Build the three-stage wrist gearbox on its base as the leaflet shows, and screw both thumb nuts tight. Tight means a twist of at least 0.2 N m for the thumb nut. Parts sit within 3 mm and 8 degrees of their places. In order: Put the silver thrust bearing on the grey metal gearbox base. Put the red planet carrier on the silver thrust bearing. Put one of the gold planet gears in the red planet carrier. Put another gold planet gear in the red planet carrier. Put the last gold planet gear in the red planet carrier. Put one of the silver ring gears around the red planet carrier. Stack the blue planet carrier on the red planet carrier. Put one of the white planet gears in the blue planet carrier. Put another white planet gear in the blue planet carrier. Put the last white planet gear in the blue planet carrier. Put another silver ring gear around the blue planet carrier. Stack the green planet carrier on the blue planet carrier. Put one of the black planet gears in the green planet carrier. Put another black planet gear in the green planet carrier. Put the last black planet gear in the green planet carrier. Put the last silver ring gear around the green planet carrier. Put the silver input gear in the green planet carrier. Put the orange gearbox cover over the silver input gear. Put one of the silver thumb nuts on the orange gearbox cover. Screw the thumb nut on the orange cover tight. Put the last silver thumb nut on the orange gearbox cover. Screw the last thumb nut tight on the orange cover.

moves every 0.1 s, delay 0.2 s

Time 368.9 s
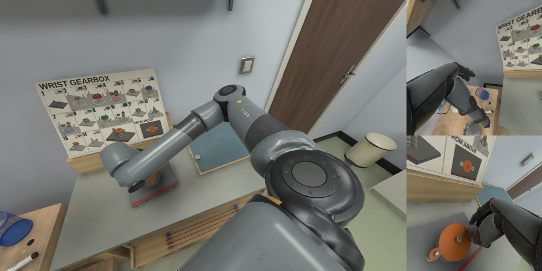C544 R451624331500600501546499589019t516528623i525562624m506565625r486543556e521556341 L390539277500600500589500454096t517513622i529394623m506393625r482393621e386522187 E462545

Rt500493500i501508500m500507500r500499503
Rt500492500i501509501r500499505
Rt500492500i501507501r500499505
Rt501494500r500499506
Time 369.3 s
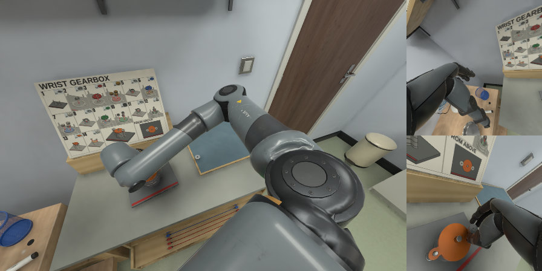C544 R451624331500600501546499589028t516524623i525568624m506570625r487542558e521556342 L390539277500600500589500454096t517513622i529394623m506393625r482393621e386522187 E462545

Rr500499505
Rt501498500r500499504
Rt500501500
Rr500500501
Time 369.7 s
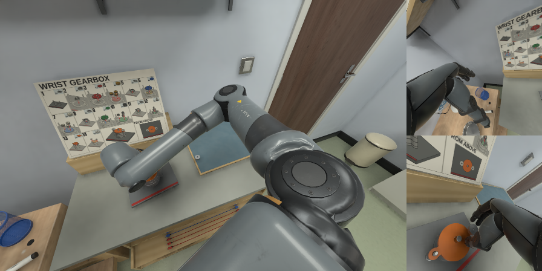C544 R451624331500600501545499589038t517518623i526572625m506573625r487541564e521556341 L390539277500600500589500454096t517513622i529394623m506393625r482393621e386522187 E462545

Rt500502500r500500501
R500497500t500499500i500503500m500503500
R500490500500499500500e499486501
R500486500500492500500t500499500e502478502
R501491499500475500500e515479504
R501498499500460500500e528483505
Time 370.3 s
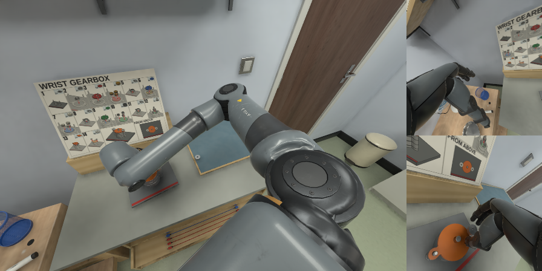C545 R451622331500600501545499589040t517518623i526574625m506575625r487540567e521553342 L390539277500600500589500454096t517513622i529394623m506393625r482393621e386522187 E462545

R501500499500455500500
R501500499500454500500
R501500499500454500500
R501500499500454500500
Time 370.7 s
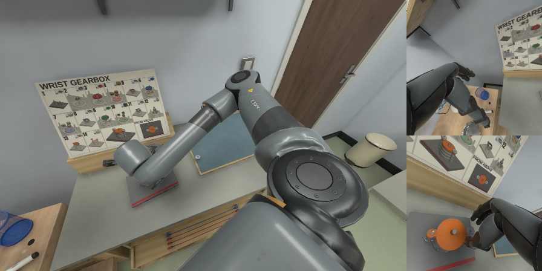C544 R451620331500600501496499600041t517517623i526575625m506576625r487540567e531546344 L390539278500600500589500454096t517513622i529394623m506393625r482393621e386523187 E462545

R501500499499454500500
R501500500499454500500
R501501500499454500500
R501500500500461501500e518486493
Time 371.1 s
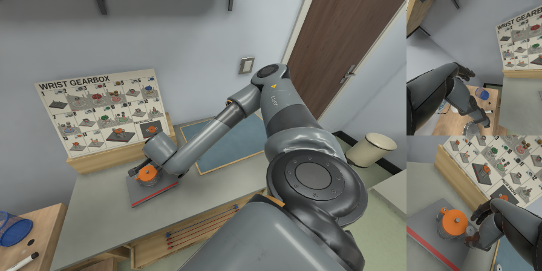C544 R451620331501600501432500574041t517517623i526575625m506576625r487540567e549542343 L390539277500600500589500454096t517513622i529394623m506393625r482393621e386523187 E462545

R500499501500479502500
hold
hold
hold
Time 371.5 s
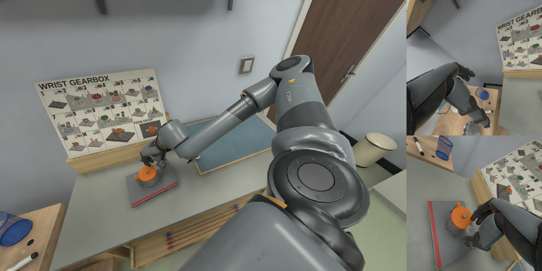C545 R452619330500600501404499529041t517517623i526575625m506576625r487540567e557537340 L390539277500600500589500454096t517513622i529394623m506393625r482393621e385522187 E462545

R500504500t500501500i500499500m500499500
R500507500500500499500
R500509500
R500508500
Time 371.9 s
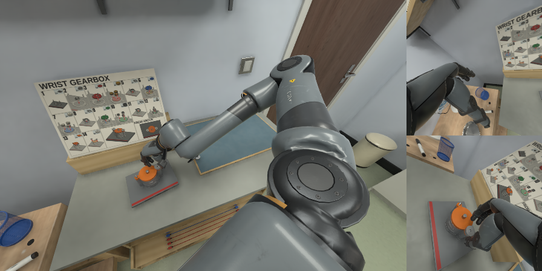C544 R452620331499600501404499529041t517517623i526575625m506576625r487540567e557537340 L390539277500600500589500454096t517513622i529394623m506393625r482393621e386522187 E462545

R500505499
hold
hold
hold
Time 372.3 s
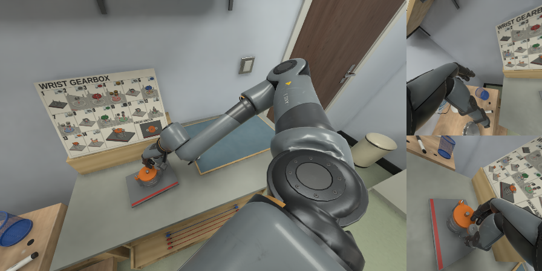C544 R452623330500600501404500529040t517518623i526575625m506575625r487540567e556539341 L390539277500600500589500454096t517513622i529394623m506393625r482393621e386522187 E462545

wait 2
Rt500504500i500495500m500496500
Rt500505500i499494500m500495500
Ri499494500m500494500
Rt500504500i499494500m500494500
Rt500503500i499494500m500494500
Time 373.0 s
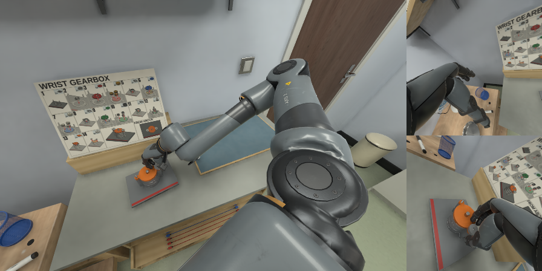C544 R452623330500600501404500529034t517521623i526571625m506572625r487540567e556539341 L390539277500600500589500454096t517513622i529394623m506393625r482393621e386522187 E462545

Rt500503500i499494500m500494500
Rt500504500i499494500m500494500
Rt500504500i500498499m500499499
Rt500504500i500499499m500500499
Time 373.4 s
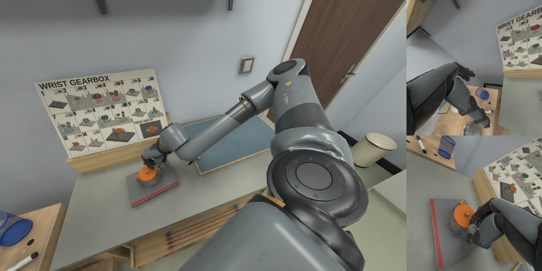C544 R452623330500600501404500529023t517525623i525564625m506565625r487540567e556539341 L390539277500600500589500454096t517513622i529394623m506393625r482393621e386522187 E462545

Rt500508498i499493498m500494498r500500499
R501500500t501518495i499487497m500488496r500500497
Rt502522493i499485496m500486495
Rt502524492i499484495m500486494r500500497
Rt502527490i499484494m500485493r500500497
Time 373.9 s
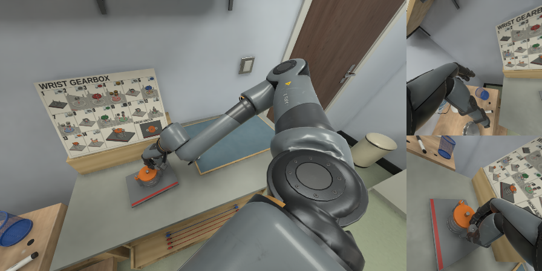C544 R452623330500600501404500529018t517528623i525562625m506563625r487541566e556539341 L390539277500600500589500454096t517513622i529394623m506393625r482393621e386522187 E462545

Rt503530488i499483493m500484493r500500497
Ri499482493r500500497
Rt503530488m500484492r500500497
R501501501
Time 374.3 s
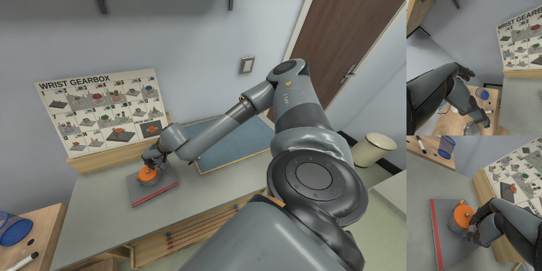C544 R452623330500600501404500529016t517529623i525561625m506562625r487541562e556539341 L390539277500600500589500454096t517513622i529394623m506393625r482393621e386522187 E462545

R501501501500503500500r500501497
R501501501500514500500
R501501501499524500500
R501500501500528500500
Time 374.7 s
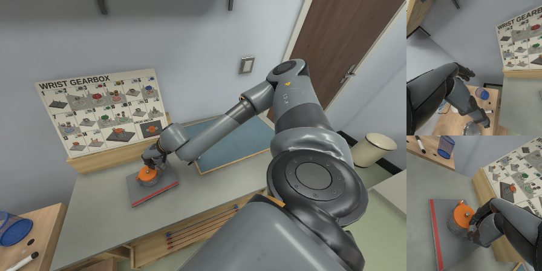C544 R452623331500600501405500531016t518529623i525561625m506562625r487541559e556539341 L390539278500600500589500454096t517513622i529394623m506393625r482393621e386522187 E462545

R501500501500528500500i499484493m500483492r500501499e483507504
R501500502500529500500
R502500502500529500500
R502500502500529500500
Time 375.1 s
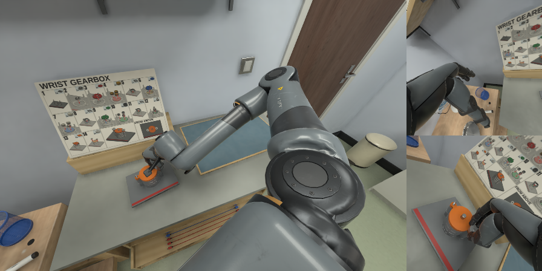C544 R451624330500600500423500564015t515529623i525559625m506563625r487542557e552544342 L390539278500600500589500454096t517513622i529394623m506393625r482393621e386522187 E462545

R502500501500529500500
R503500501501529499500e473508502
R503500501500527499500t508530488i499486495
R503500501500520500500
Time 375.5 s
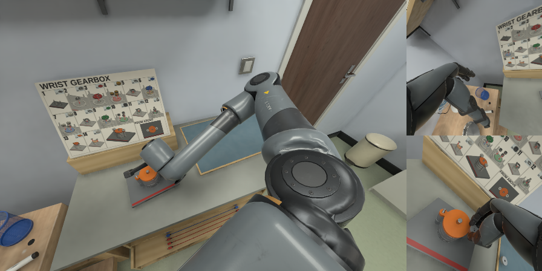C544 R451624331499600500456500590015t514529623i525559624m506564625r486542556e542548344 L390539277500600500589500454096t517513622i529394623m506393625r482393621e386523187 E462545

R503500500500513500500
R504500500500511499500
R504500500500511499500
R503500500500510500500
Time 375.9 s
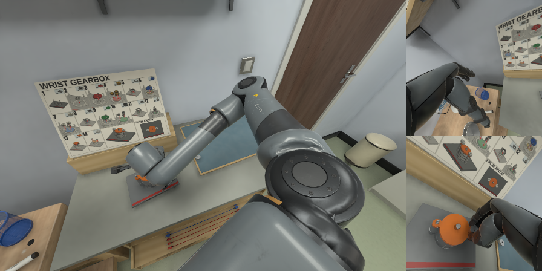C544 R451624331499600501484499599015t515529623i525558624m506564625r486542556e535551344 L390539277500600500589500454096t517513622i529394623m506393625r482393621e386522187 E462545

R503500500500510500500
R504500500500511499500t508530487m500481491e490502499
R504500500500511499500e490500499
R504500499500510500500
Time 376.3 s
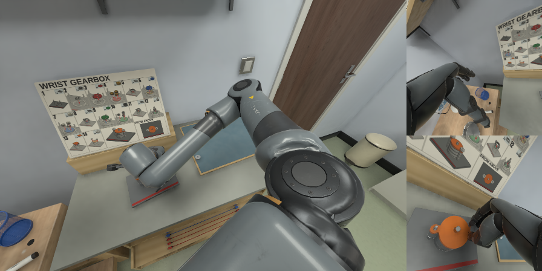C544 R451624331499600501498499600015t515529623i524558624m506564625r486542556e531553343 L390539277500600500589500454096t517513622i529394623m506393625r482393621e386522187 E462545

R504500499500510500500
R504500499499511500500
R504500499499511499500
R503500499500510499500t509530488
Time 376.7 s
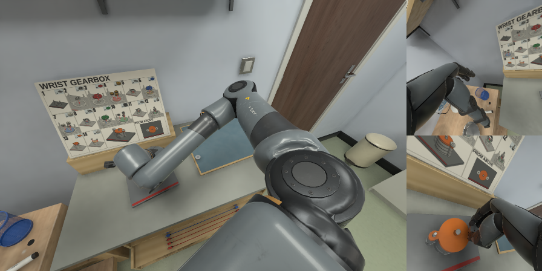C545 R451624331499600501512499599015t515529623i524558624m506564625r486542556e528553343 L390539277500600500589500454096t517513622i529394623m506393625r482393621e386522187 E462545

R503500499500510500500
R504500499500511500500
R501499499500499500500
hold
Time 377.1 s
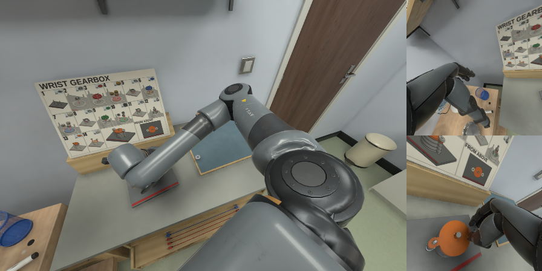C545 R451624331499600501526499597015t515529623i524558624m506564625r486542556e525555342 L390539277500600500589500454096t517513622i529394623m506393625r482393621e386522187 E462545

R502499499
hold
hold
Rt506525491i499490496m500485493
